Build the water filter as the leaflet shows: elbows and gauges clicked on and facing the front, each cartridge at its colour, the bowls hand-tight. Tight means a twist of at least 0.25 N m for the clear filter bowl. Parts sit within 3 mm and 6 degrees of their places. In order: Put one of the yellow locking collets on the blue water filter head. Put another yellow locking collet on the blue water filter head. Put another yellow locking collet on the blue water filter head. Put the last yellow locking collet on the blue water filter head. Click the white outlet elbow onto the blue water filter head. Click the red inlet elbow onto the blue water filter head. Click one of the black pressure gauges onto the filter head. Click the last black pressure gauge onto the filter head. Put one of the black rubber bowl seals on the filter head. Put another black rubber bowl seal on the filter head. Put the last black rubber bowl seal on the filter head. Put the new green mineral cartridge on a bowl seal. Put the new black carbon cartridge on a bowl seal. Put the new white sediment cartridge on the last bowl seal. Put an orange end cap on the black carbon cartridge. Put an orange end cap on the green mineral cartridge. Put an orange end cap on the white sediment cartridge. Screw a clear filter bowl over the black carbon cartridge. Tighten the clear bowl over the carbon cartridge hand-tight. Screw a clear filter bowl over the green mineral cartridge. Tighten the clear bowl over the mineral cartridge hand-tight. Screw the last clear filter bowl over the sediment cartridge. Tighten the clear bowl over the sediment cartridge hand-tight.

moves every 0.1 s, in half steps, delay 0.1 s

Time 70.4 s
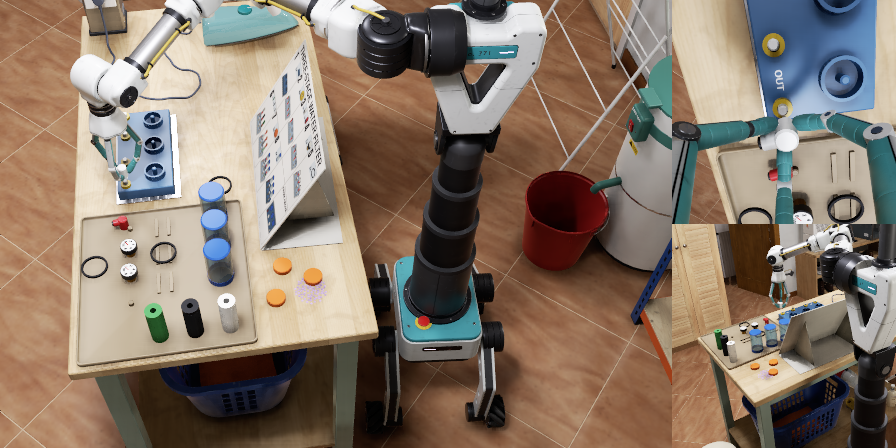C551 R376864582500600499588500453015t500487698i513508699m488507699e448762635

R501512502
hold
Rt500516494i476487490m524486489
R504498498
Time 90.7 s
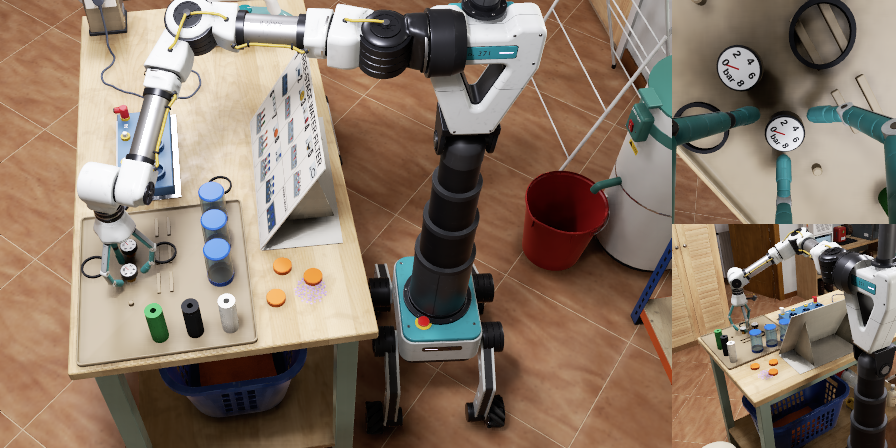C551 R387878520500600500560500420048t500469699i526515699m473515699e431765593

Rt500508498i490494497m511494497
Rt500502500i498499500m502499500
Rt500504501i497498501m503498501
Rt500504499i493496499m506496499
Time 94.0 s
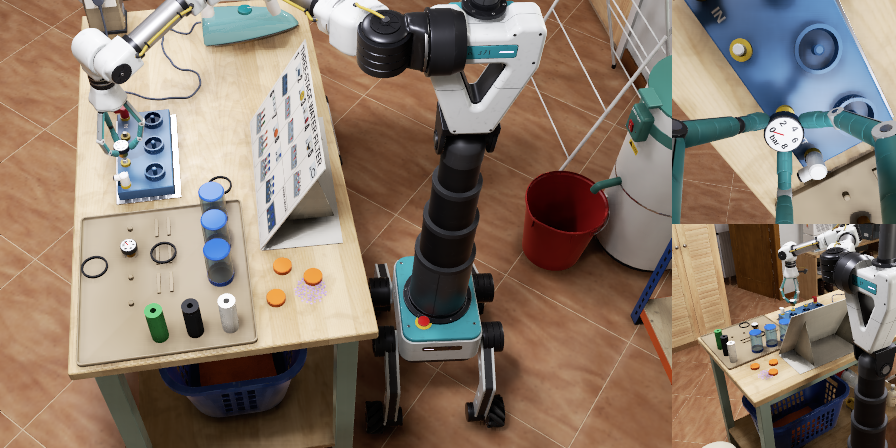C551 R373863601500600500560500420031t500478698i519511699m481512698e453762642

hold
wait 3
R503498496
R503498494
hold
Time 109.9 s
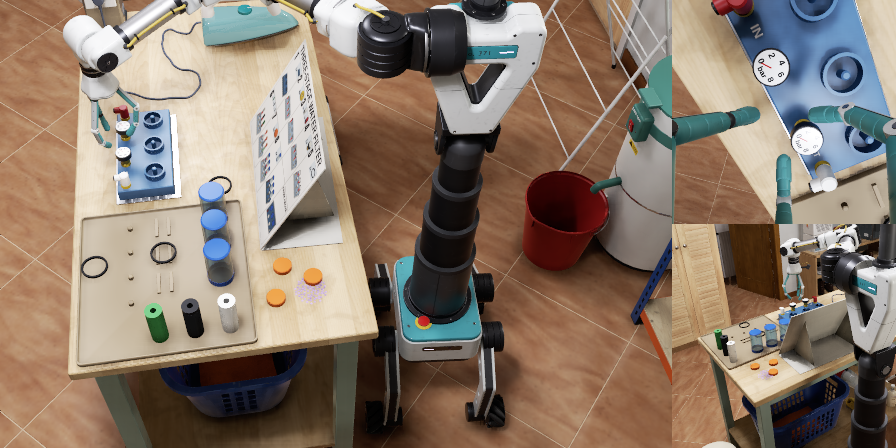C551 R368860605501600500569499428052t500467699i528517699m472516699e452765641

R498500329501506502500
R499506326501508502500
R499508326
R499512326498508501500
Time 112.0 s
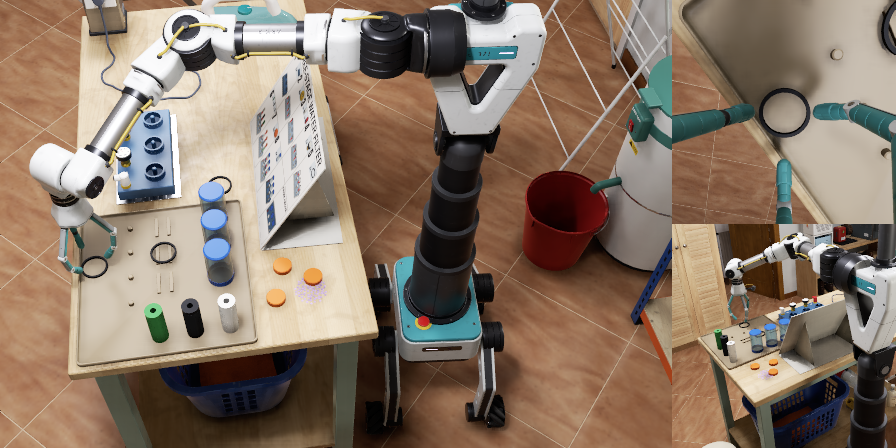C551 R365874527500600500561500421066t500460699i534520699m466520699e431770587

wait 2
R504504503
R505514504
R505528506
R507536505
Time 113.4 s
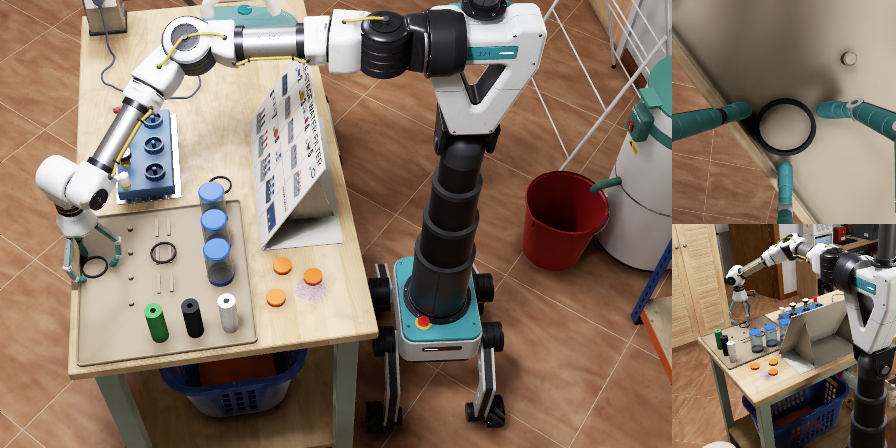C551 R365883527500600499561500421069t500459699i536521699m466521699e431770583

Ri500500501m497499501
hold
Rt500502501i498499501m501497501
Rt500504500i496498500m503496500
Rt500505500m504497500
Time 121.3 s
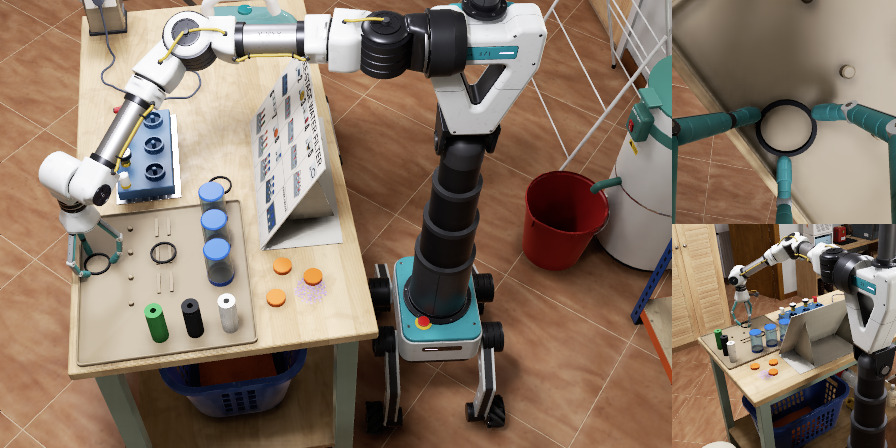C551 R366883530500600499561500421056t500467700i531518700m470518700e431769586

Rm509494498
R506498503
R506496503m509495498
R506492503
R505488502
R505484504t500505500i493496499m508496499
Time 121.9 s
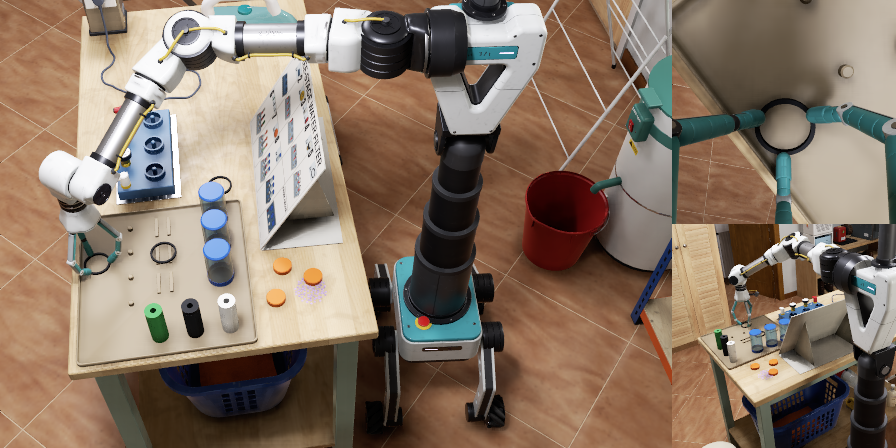C551 R367882530500600499561500421045t500473698i527515699m474514699e431769586

R505474504t500506499i491495498m509495498
R507456510t500508499i489495498m511494498
R513442520t500509498i488494497m512493497
R524430550e510496574
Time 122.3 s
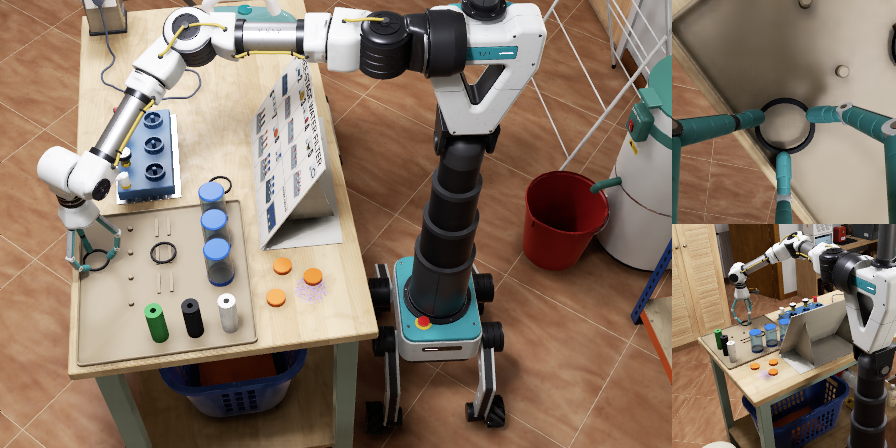C551 R367878531500600500561500421045t500473699i527515699m474514699e431769588

R538424584i488493497e517496609
R549426619
R559434643
R564446656
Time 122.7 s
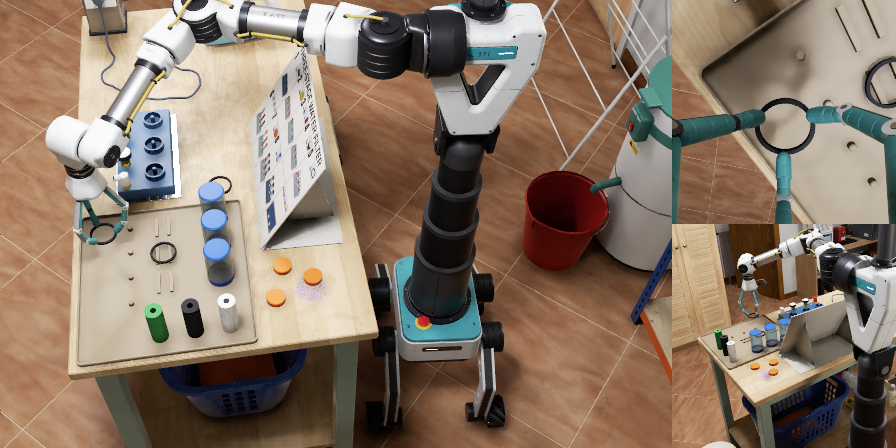C551 R372867544500600500561500421045t500473699i527515699m474514699e434767606

R568458663e566476642
R569468665e576480636
R568478663e581480624
R562492653e578488606
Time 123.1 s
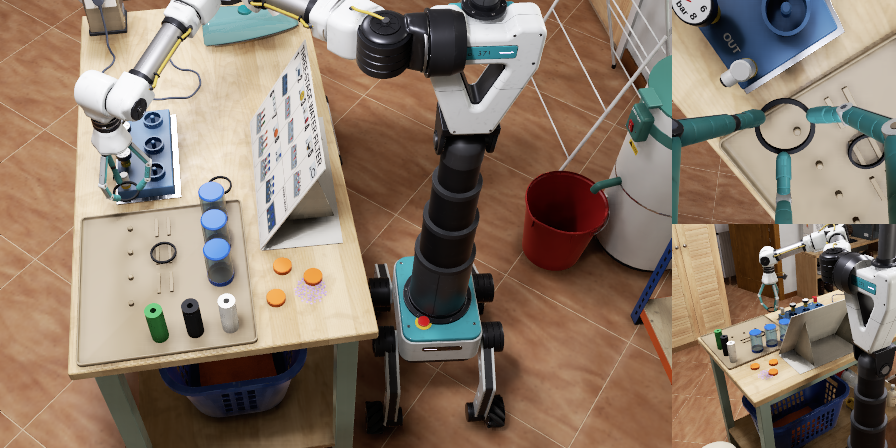C551 R382861570499600499561500421045t500473699i527515699m474514699e445762631

R557508635e569494584
R543526599
R530538566502500499500
R515538533
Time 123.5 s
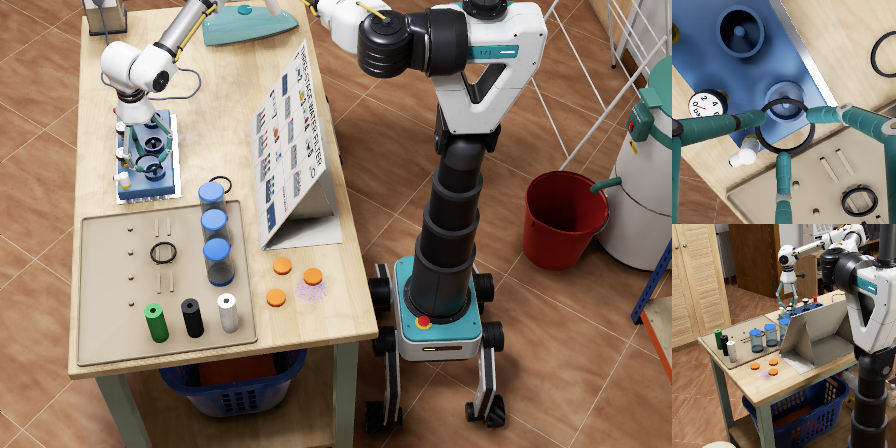C551 R391862590500600499561500421045t500473699i527515699m474514699e458760648

R507530512
R504518503
hold
R504502498
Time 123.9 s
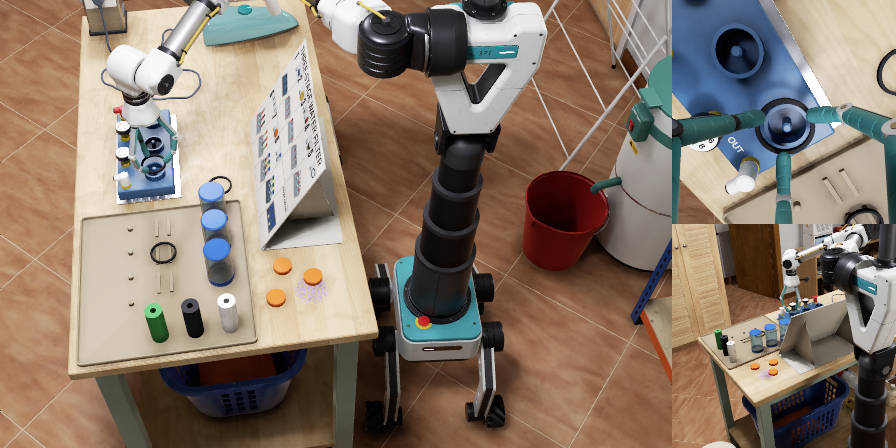C551 R392868593500600500561500421045t500473699i527515699m474514699e459761649

hold
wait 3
R502498495
hold
hold
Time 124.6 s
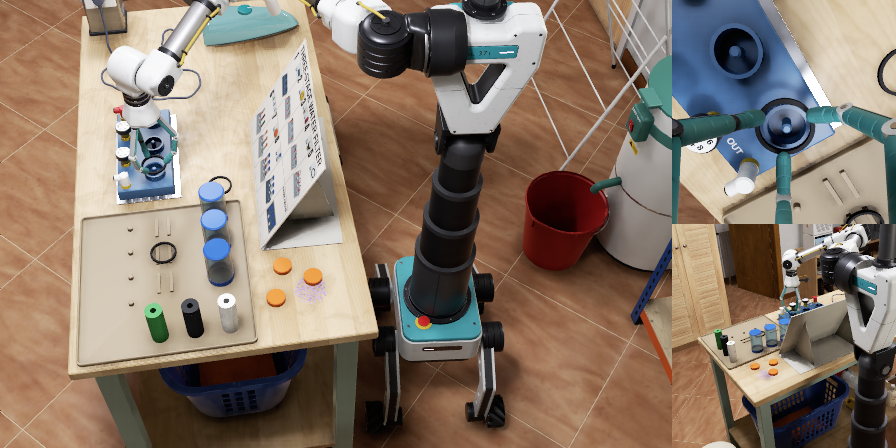C551 R392868593500600500561500421045t500473699i527515699m474514699e459761649

R501498497
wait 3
R504500495
R503502494
R505504493502500499500
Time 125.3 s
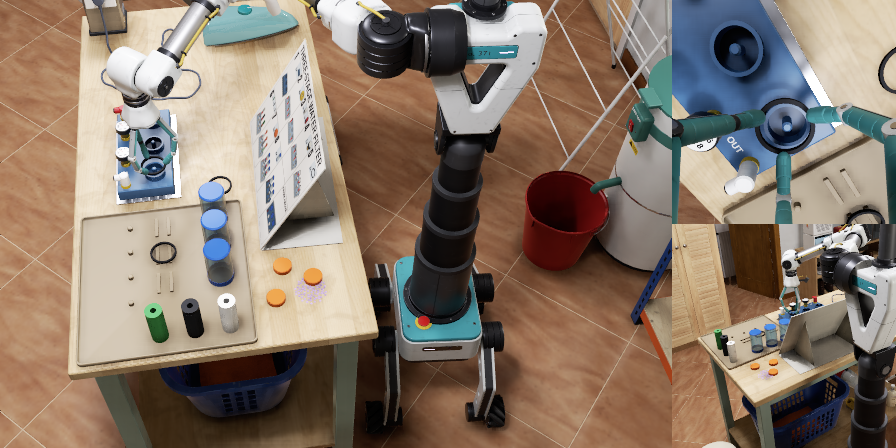C551 R392868593500600500561500421045t500473699i527515699m474514699e459761649

R503504494
R503506496
R504506498
R504506498
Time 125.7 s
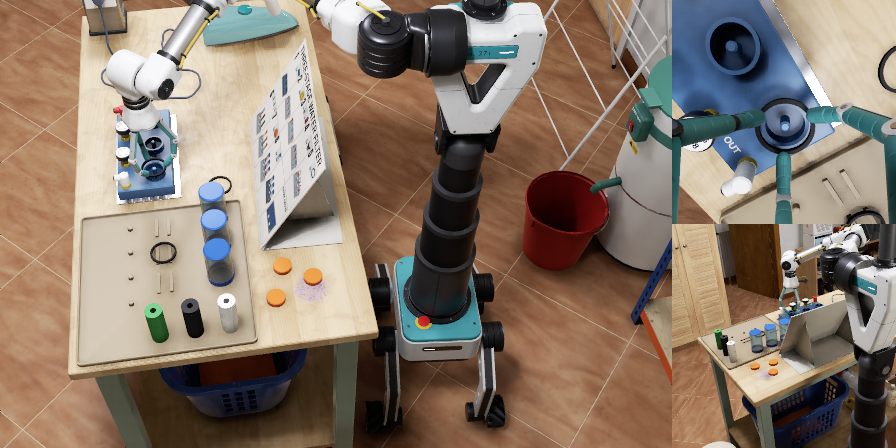C551 R392869592500600501561500421045t500473699i527515699m474514699e458761648

R504506498
R501506497
R501506497
hold
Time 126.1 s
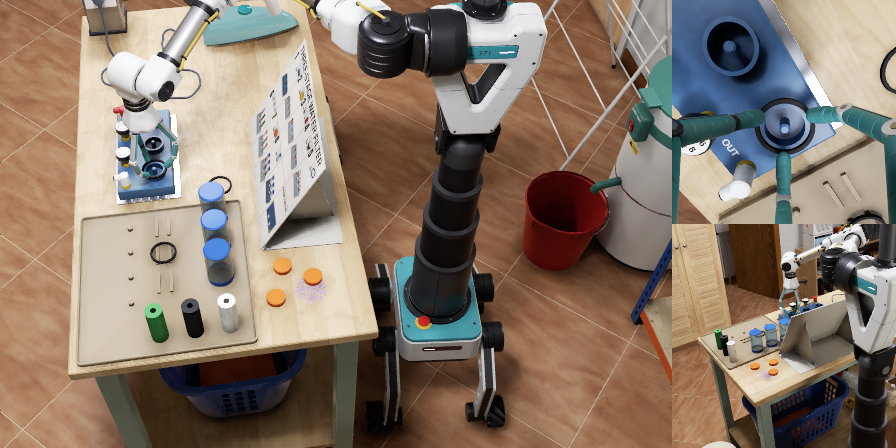C551 R392871592501600501561500421045t500473699i527515699m474514699e458762648

hold
hold
hold
R504502498
R504506498
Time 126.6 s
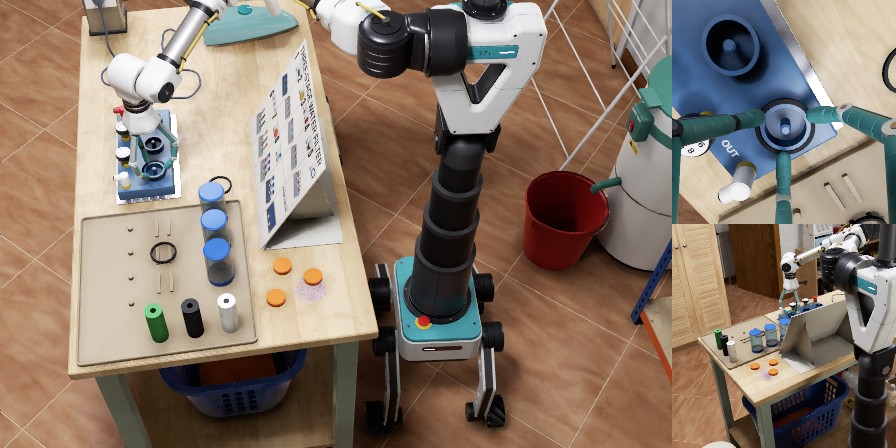C551 R392871592500600501561500421045t500473699i527515699m474514699e458762647

R504510498
R504512498e489498488
R504512498e484490482
R504512498e484490482
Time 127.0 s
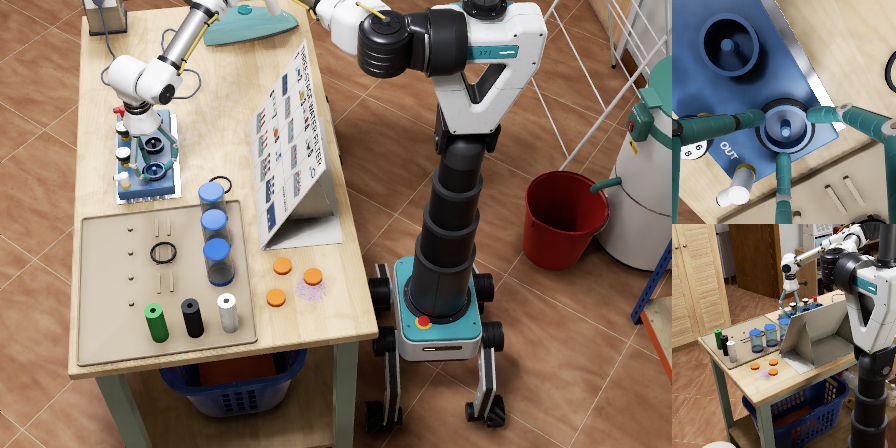C551 R392873592500600501561500421045t500473699i527515699m474514699e457762647

R504512498e488492486
hold
hold
hold
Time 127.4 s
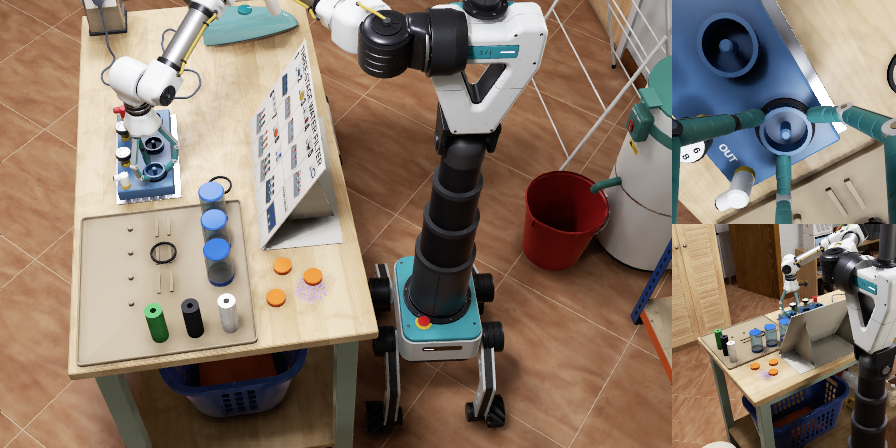C551 R392874592500600501561500421045t500473698i527515699m474514699e456760646

hold
R504502498t500504499i494497499m506496499
Rt500501500i500500501m500500501
R504500498t500499500i501500500m499501500
Rt500498500i502501500m498501500
R503496496t500498500i502501499m498501499
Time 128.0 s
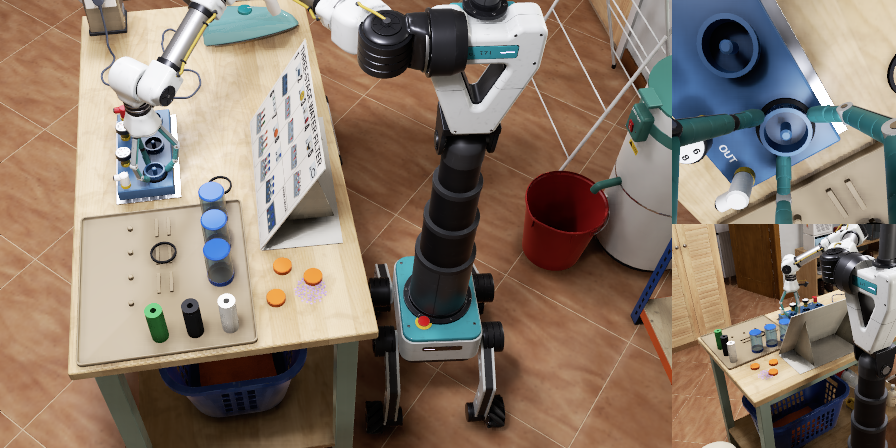C551 R392874592500600501561500421047t500472699i528515699m473515700e456760646

R503492496t500497500i502502500m498501500
R504488498t500491500i507505500m493504500
R503482496t500490501m493504501
R506470486500498500500m494504500
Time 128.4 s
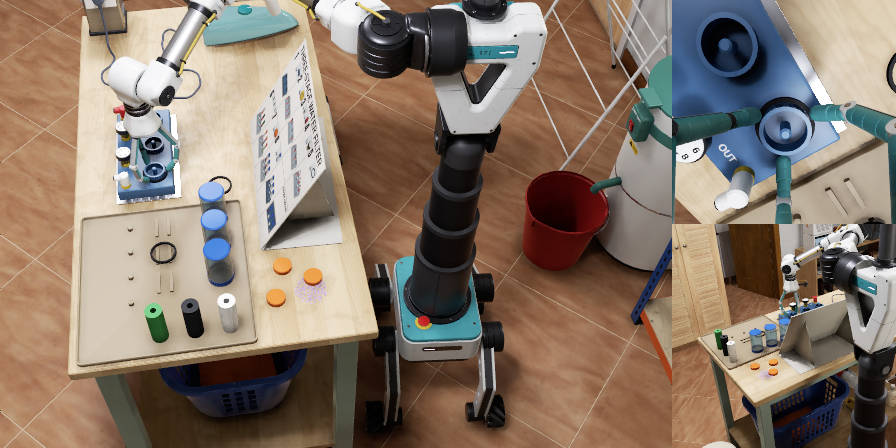C551 R392874592500600501561500421056t500467699i531518699m470517699e456759646

R511458465500496500500t500496500
R518456432500490500500t500498500
R526460398500486500500e469496462
R533472365500482500500e455504445
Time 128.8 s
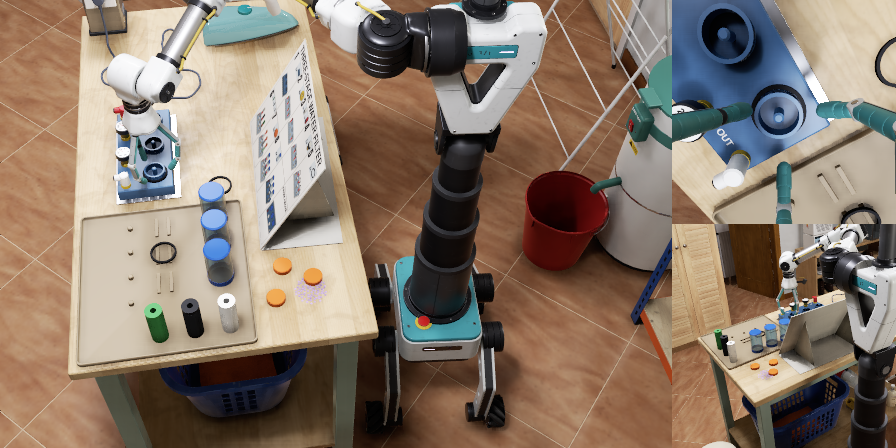C551 R393868588500600500563500422069t500459699i536521699m464521699e456757645

R539482346500478500500e445512430
R542492335500476500500e436518414
R542500335500476500500e436520405
R539508346498480501500e441526405
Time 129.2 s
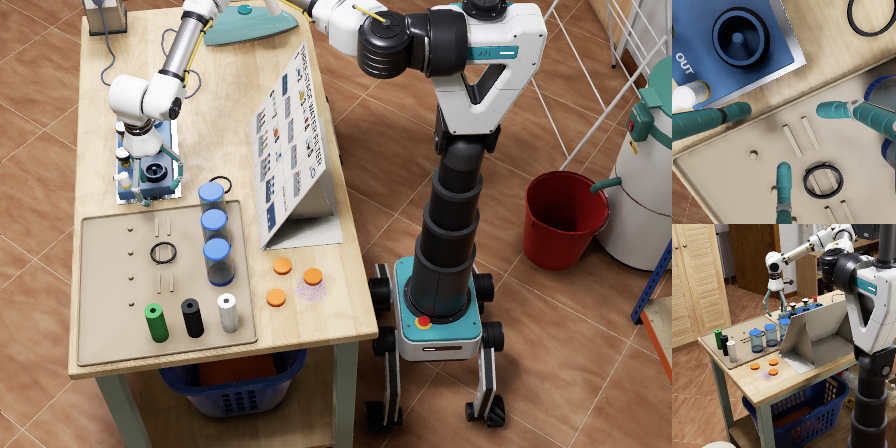C551 R398865566500600500571500430070t500458699i536521699m464521699e448757636

R533518365498482501500
R526526398498486501500
R519534433
R513530464
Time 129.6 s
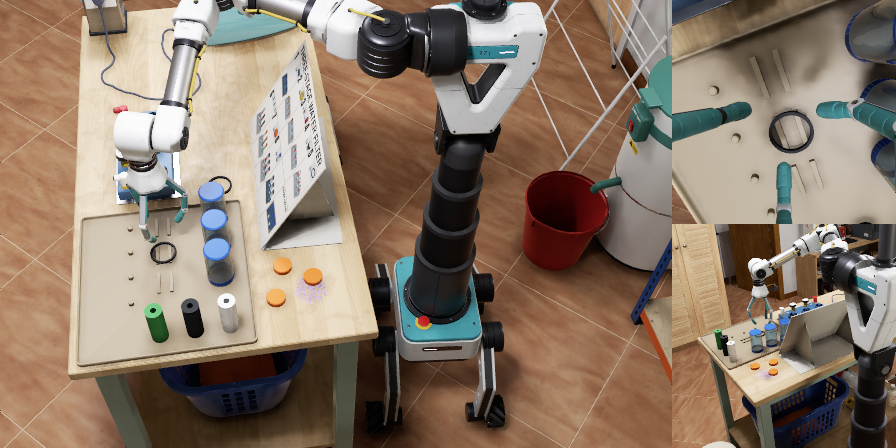C551 R403868543500600500578500438070t500458699i536521699m464521699e440761621

R508522485500498500500
R504512495
hold
R503500501
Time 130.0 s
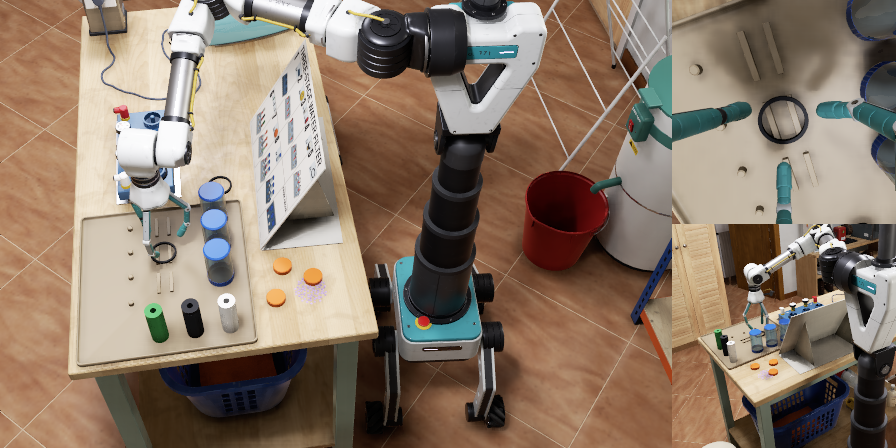C551 R404872538500600500579500439070t500458699i536521699m464521699e438761617

hold
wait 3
R502498504
hold
hold
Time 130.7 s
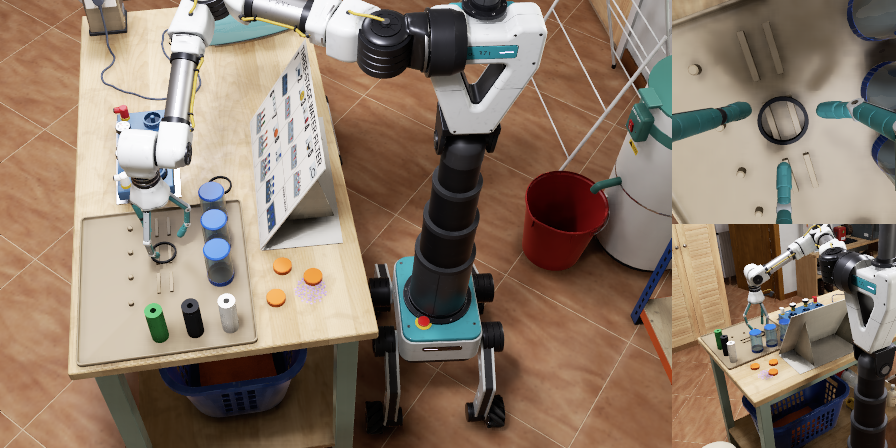C551 R404873538500600500580500439070t500458699i536521699m464521699e438761617

hold
hold
R503508496500486500500
R502520495500470500500
R500534491500458500500
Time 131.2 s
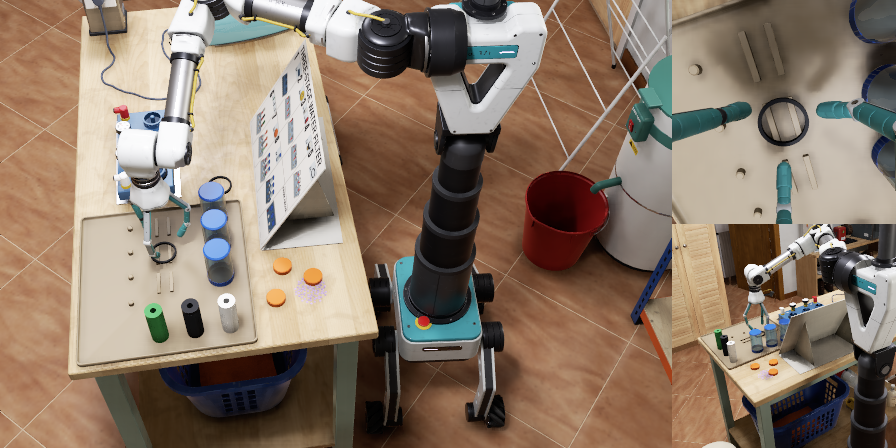C551 R404873539500600500582500442070t500458699i536521699m464521699e438761617

R500540491498456501500e489512470
R501536493498468501500e490512472
R501530497e493516483
R502518499e494512485
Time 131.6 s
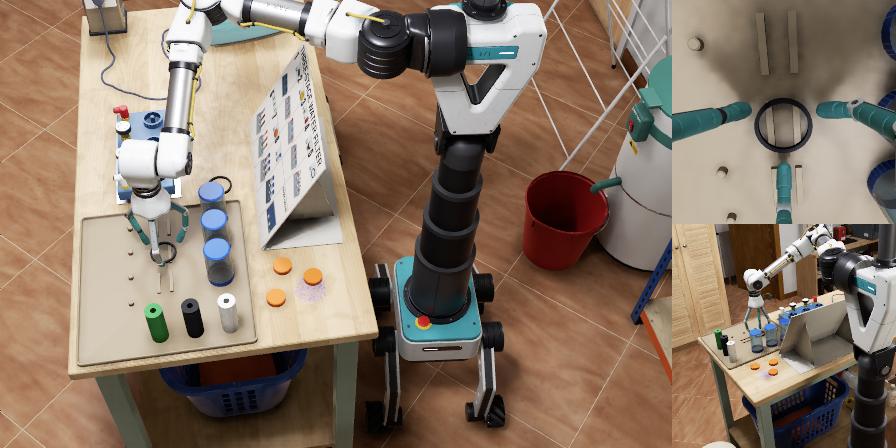C551 R404880537500600500592500461070t500458699i536521699m464521699e436762613

R502512499
hold
hold
hold
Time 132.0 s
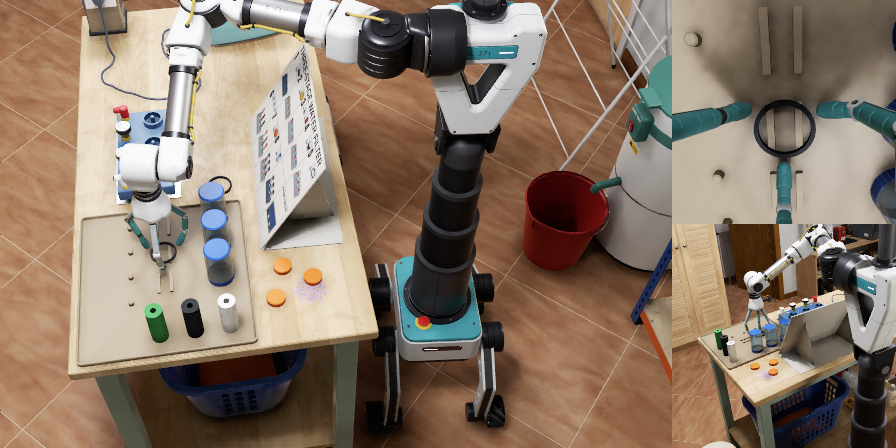C551 R403882537500600500593500462070t500458699i536521699m464521699e436763612

hold
Rt500505500i496498500m504498500
hold
Rt500505500m504498500
Rt500505500i496498500m504497500
Rt500505500i497498500m504497500
